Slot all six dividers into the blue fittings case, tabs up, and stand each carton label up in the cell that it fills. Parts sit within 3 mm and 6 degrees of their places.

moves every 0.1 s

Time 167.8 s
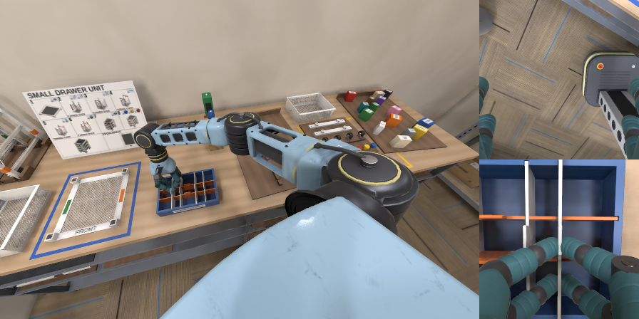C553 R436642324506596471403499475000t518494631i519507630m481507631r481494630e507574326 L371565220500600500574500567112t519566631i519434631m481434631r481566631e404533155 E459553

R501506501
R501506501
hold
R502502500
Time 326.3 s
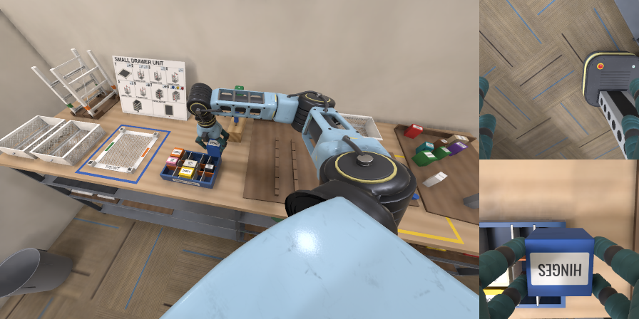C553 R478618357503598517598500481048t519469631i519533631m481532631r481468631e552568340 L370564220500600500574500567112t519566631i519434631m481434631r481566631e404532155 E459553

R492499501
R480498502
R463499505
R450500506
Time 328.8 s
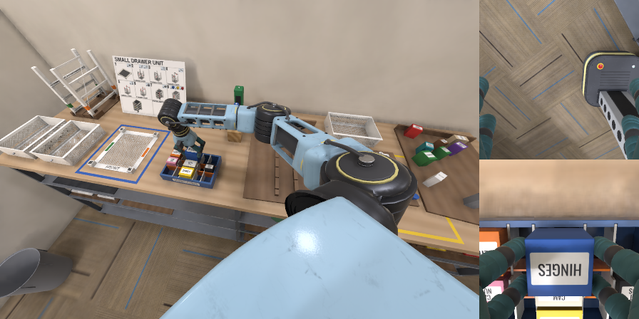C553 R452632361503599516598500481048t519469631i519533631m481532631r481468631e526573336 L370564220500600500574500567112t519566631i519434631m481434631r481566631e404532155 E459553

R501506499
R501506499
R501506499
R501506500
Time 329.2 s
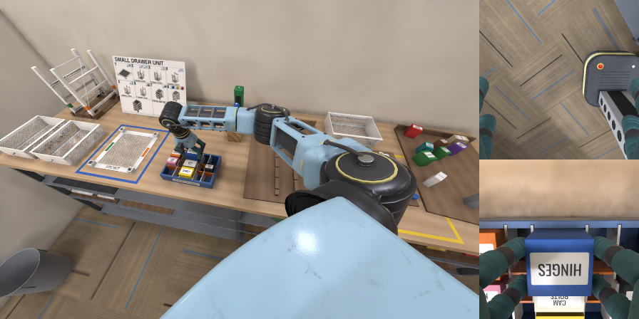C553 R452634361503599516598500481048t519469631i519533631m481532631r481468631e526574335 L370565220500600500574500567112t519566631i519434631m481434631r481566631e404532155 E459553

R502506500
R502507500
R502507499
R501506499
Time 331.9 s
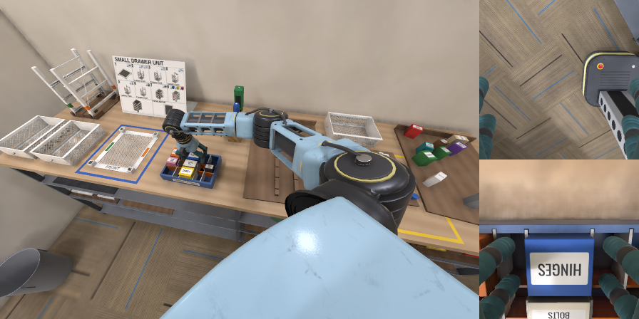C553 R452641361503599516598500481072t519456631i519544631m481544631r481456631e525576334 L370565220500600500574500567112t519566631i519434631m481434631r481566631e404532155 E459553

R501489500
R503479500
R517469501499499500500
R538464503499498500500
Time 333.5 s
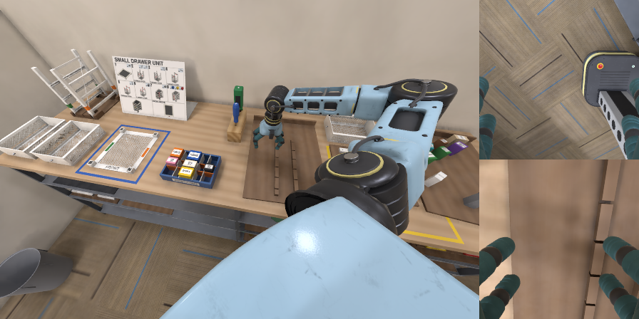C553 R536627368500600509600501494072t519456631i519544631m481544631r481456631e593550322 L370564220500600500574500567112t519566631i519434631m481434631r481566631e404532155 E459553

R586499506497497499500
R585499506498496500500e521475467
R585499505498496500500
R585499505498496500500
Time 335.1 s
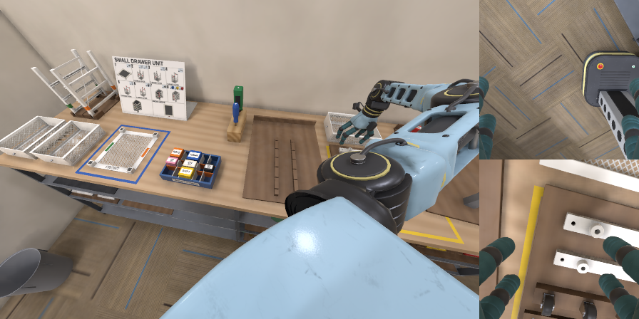C553 R625627375499600500600501508072t519456631i519544631m481544631r481456631e603544308 L370564220500600500574500567112t519566631i519434631m481434631r481566631e404532155 E459553

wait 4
R499500499
hold
hold
hold
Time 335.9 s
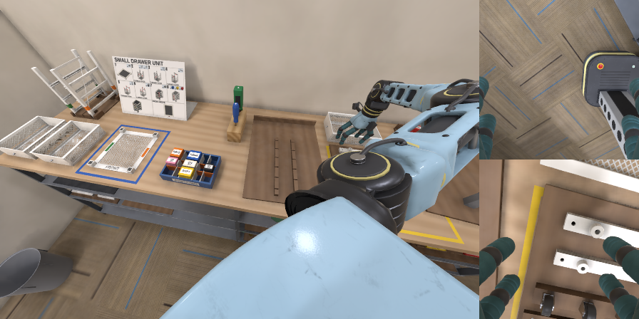C553 R625627375500600500600500508072t519456631i519544631m481544631r481456631e603544308 L370564220500600500574500567112t519566631i519434631m481434631r481566631e404532155 E459553

B499499500
B495496500
B487489500
R502500498 B479482499
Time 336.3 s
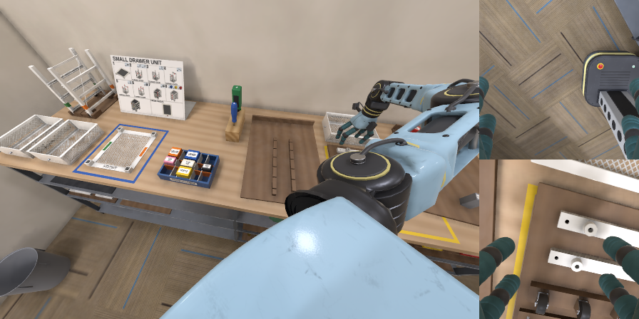C553 R626626375500600500600500508072t519456631i519544631m481544631r481456631e604544308 L371565220501600500574499567112t519566631i519434631m481434631r481566631e404532155 E459553

B471476499
B465471499
B459465499
B454461499
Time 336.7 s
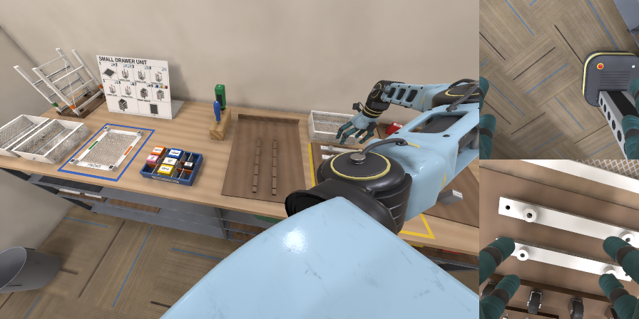C553 R625627375500600500600500508072t519456631i519544631m481544631r481456631e601543308 L370565220500600500574500567112t519566631i519434631m481434631r481566631e401532156 E459553

B451459499
B449458499
B448457499
B448457499
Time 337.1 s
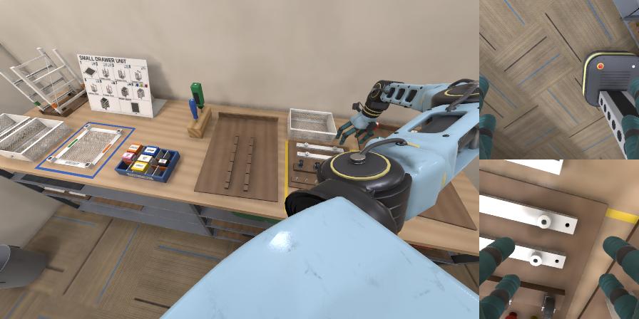C553 R625627375500600500600500508072t519456631i519544631m481544631r481456631e600544308 L370564220500600500574500567112t519566631i519434631m481434631r481566631e400532156 E459553

B451458499
B454461499
B458465499
B464470499
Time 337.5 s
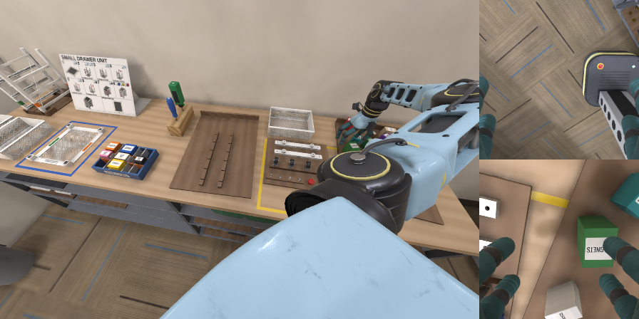C553 R624627375499600500600501508072t519456631i519544631m481544631r481456631e600544308 L370564220500600500574500567112t519566631i519434631m481434631r481566631e400532156 E458553

B471476499
B478482499
B486488499
B494494500
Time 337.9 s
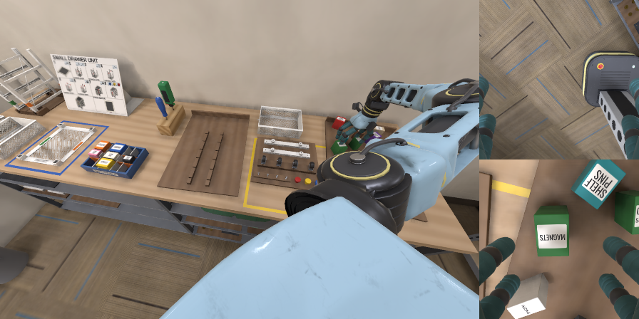C553 R624627375499600500600501508072t519456631i519544631m481544631r481456631e602543308 L370564220500600500574500567112t519566631i519434631m481434631r481566631e402532156 E458553

hold
hold
hold
hold
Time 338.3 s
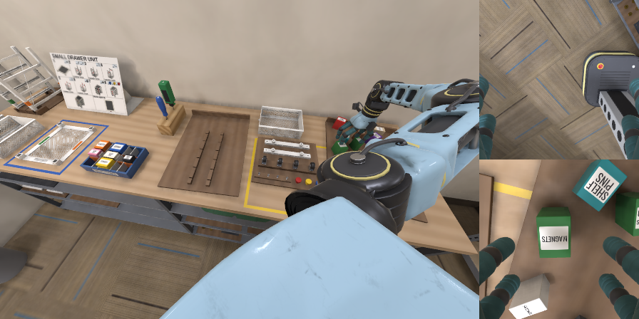C553 R625627375500600500600500508072t519456631i519544631m481544631r481456631e604544308 L370565220500600500574500567112t519566631i519434631m481434631r481566631e404532155 E459553

hold
R498498501t500511500i500489500m500489500r500511500
R495496504t500512500i500488500m500488500r500512500
R493499504500499500500t500501500i500498500m500498500r500502500
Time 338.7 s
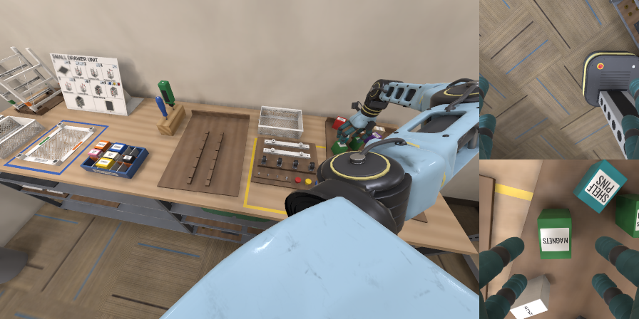C553 R623627376500600500600500508054t519465631i519536631m481536631r481464631e603544308 L370564220500600500574500567112t519566631i519434631m481434631r481566631e404532155 E459553

R494503504t500505499i500491499m500491499r500509499
Rt500503500i500496500m500496500r500504500
Rt500508499i500490499m500490499r500510499
Rt500502500i500499500m500498500r500501500
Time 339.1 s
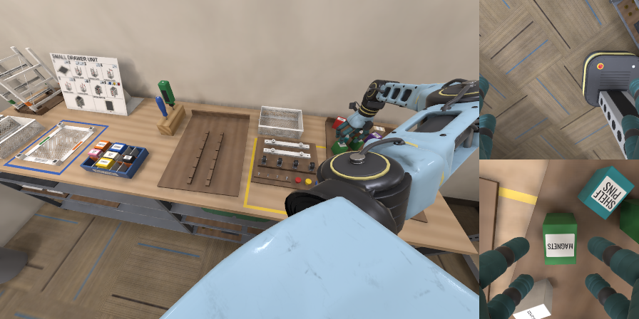C553 R622628377500600500600500509045t519469631i519530631m481530631r481470631e603544309 L370564220500600500574500567112t519566631i519434631m481434631r481566631e404532155 E459553

hold
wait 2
R501511499501499499500
R501523499
R501531499
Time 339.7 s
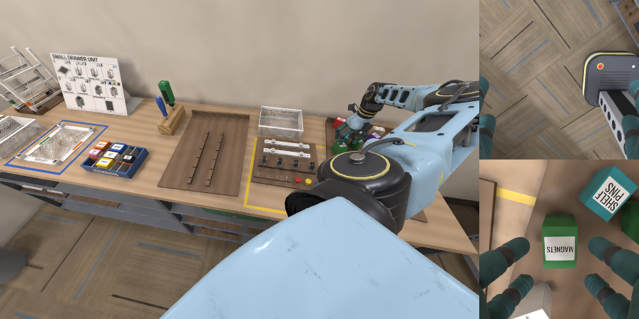C553 R622631377500600500600500510047t519468631i519531631m481531631r481469631e602545310 L370564220500600500574500567112t519566631i519434631m481434631r481566631e404532155 E459553

R501530499
R500520500
hold
R500502499
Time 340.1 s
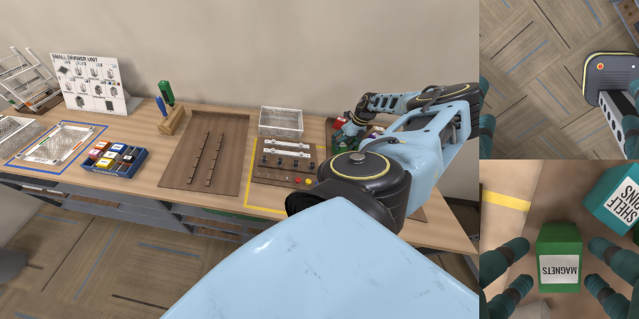C553 R623639377500600500599500510047t519468631i519531631m481531631r481468631e600548313 L370564220500600500574500567112t519566631i519434631m481434631r481566631e404532155 E459553

hold
hold
hold
Rt500505500i500495500m500496500r500504500
hold
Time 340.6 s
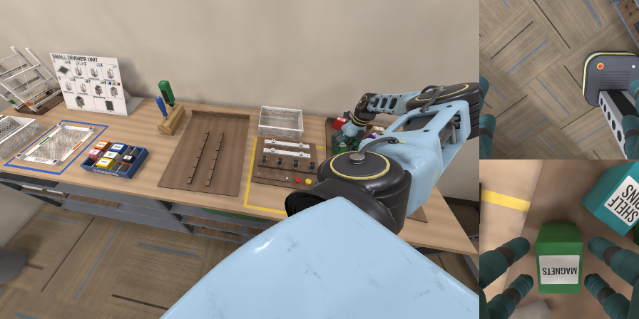C553 R623639377500600500599500510046t519469631i519531631m481530631r481469631e600548313 L370564220500600500574500567112t519566631i519434631m481434631r481566631e404532155 E459553

Rm500496500r500504500
Rt500504500i500495500m500496500r500504500
Rt500504500i500495500m500496500r500504500
Rt500504500m500496500r500504500
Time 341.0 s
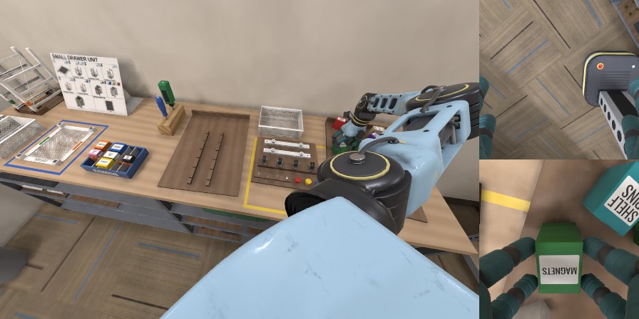C553 R623639377500600500599499510035t519475631i519526631m481526631r481474631e600548313 L370564220500600500574500567112t519566631i519434631m481434631r481566631e404532155 E459553

Rt500499500i500501500m500496500r500504500
Rt500502499i500496499
Rt500508498i500486497m500487497r500512497
Rt500515496i500477493m500479493r500521493
Rt500516495i500475491m500476491r500524491
Rt500516495
R500492499
R500480499
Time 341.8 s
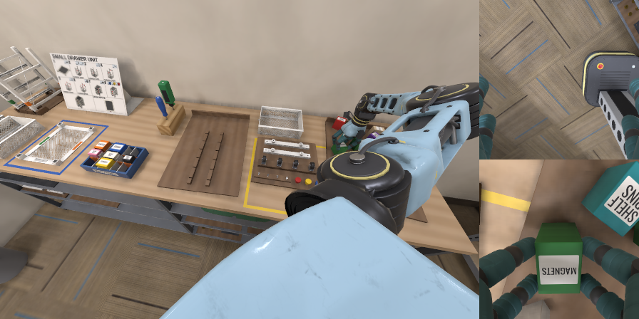C553 R623639377500600500599499510031t519476630i519524631m481524631r481476631e601548313 L370564220500600500574500567112t519566631i519434631m481434631r481566631e404532155 E459553

R494464498
R482448496500501501500
R464445494500502501500
R444454493500504500500e508477478
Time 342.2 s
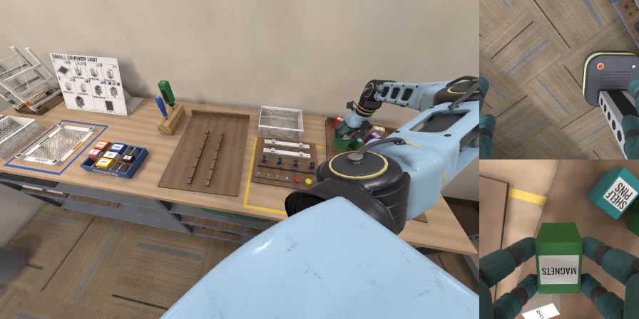C553 R617625377500600501600500509031t519476630i519524631m481524631r481476631e604541306 L370564220500600500574500567112t519566631i519434631m481434631r481566631e403532155 E459553

R429470492500505500500e504483486
R420484491499505500500e501491494
R417493491499505501500
R416498490499506501500
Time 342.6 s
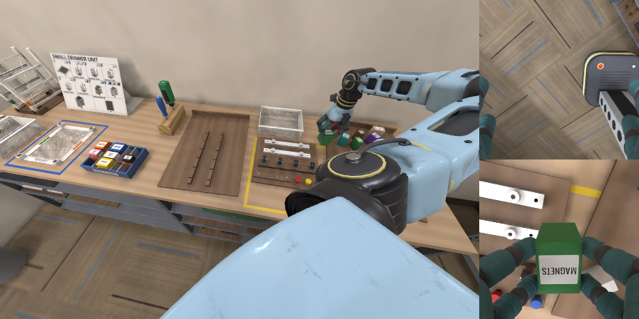C553 R593617374501600501600499504031t519476630i519524631m481524631r481476631e605536303 L370564220500600500574500567112t519566631i519434631m481434631r481566631e404532155 E459553

R415500490500506501500
R415500490500506501500
R415499490500506501500
R416500490500506501500
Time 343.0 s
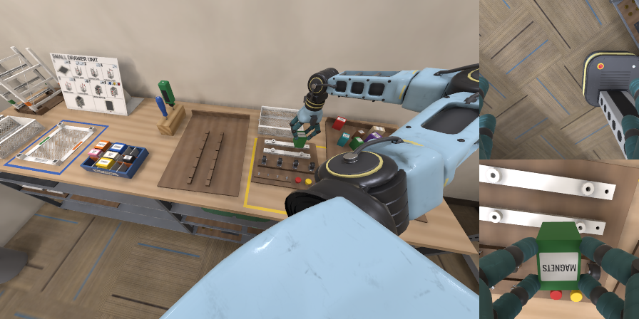C553 R564617371501600501600499496031t519476630i519524631m481524631r481476631e602539309 L370564220500600500574500567112t519566631i519434631m481434631r481566631e404532155 E459553

R416500490500506501500
R416500490500505501500
R416499490500505501500
R416499490500506501500
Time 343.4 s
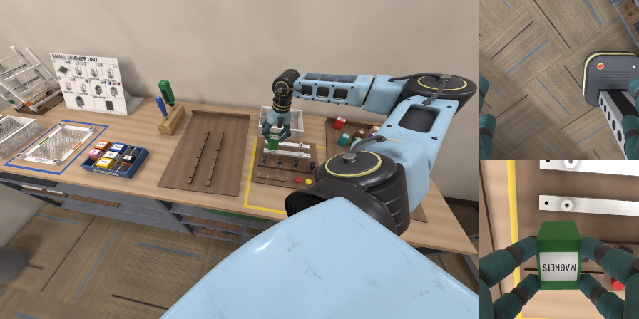C553 R535617368501600500599499490031t519476630i519524631m481524631r481476631e594549321 L370564220500600500574500567112t519566631i519434631m481434631r481566631e404532155 E459553

R417499490500506501500
R419499491500506501500e448537534
R429499491500505501500e449528528
R445499493
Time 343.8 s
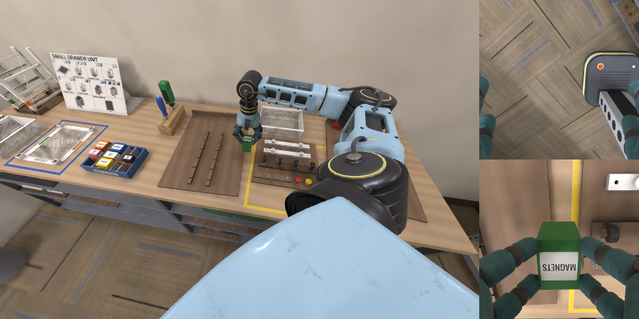C553 R508617365501600500599499483031t519476630i519524631m481524631r481476631e577562333 L370564220500600500574500567112t519566631i519434631m481434631r481566631e404532155 E459553

R464499495501502501500
R482499497
hold
hold
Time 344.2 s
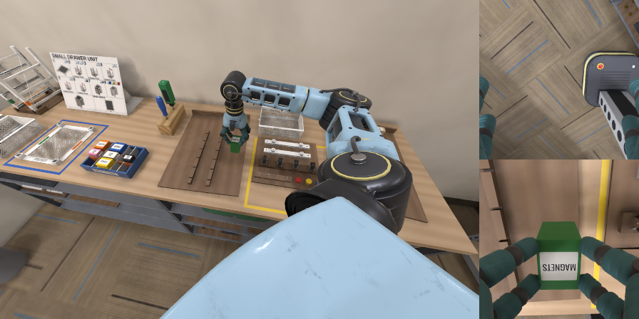C553 R499617364501600500598500481031t519476630i519524631m481524631r481476631e570564336 L370564220500600500574500567112t519566631i519434631m481434631r481566631e404532155 E459553

hold
hold
hold
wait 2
R502499499
